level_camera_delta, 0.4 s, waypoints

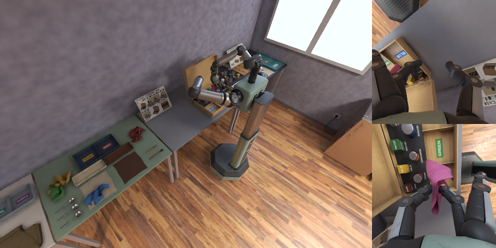R 329 1256 1695, 16 98 13, 64 0 -76, 0, tips 0 -10 146, 23 87 142, 0 6 148, -23 87 141. L 104 1276 1410, -1 100 8, -99 0 -14, 49, tips 0 34 145, 23 -102 129, 0 -33 147, -23 -103 129. Base. Camera 1618, -1 76 65, 100 1 0

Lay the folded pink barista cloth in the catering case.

R501500501500500500500t500524487i500502499m500465477r500501499 L501500501500500500501t500500500i500500500m500500500r500500500 B498411501
